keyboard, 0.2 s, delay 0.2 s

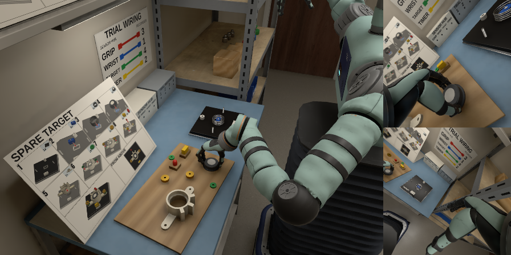R 350 278 1018, 30 94 -17, -81 34 48, 81, tips 13 -10 103, 18 89 104, 3 90 105. L 64 685 702, 0 100 0, 93 0 -37, 43, tips 12 -10 105, 20 -66 106, 5 -66 106. Base. Camera 712, 0 61 79, 100 0 0

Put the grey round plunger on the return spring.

L> d2 r20 w11 x16 thumb 0 -8 -2 index -1 3 -1 middle 0 2 0
